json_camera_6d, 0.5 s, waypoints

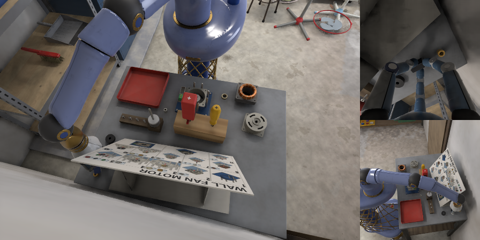R -286 146 678, 9 51 86, -98 18 0, 14, tips 0 -14 147, 13 8 146, -14 9 147. Base. Camera 688, -5 -43 -90
{"arm": {"position": [-0.286, 0.146, 0.678], "rotation": [0.156, 0.844, -0.513, -0.984, 0.180, -0.004], "gripper": 0.014, "thumb": [0.000, -0.014, 0.147], "index": [0.013, 0.008, 0.146], "middle": [-0.014, 0.009, 0.147]}, "base": [0.000, 0.000, 0.000]}

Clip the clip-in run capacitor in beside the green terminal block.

{"arm": {"position": [-0.286, 0.142, 0.672], "rotation": [0.156, 0.844, -0.514, -0.984, 0.180, -0.004], "gripper": 0.000, "thumb": [0.000, -0.008, 0.144], "index": [0.006, 0.004, 0.143], "middle": [-0.006, 0.004, 0.143]}, "base": [0.000, 0.000, 0.000]}
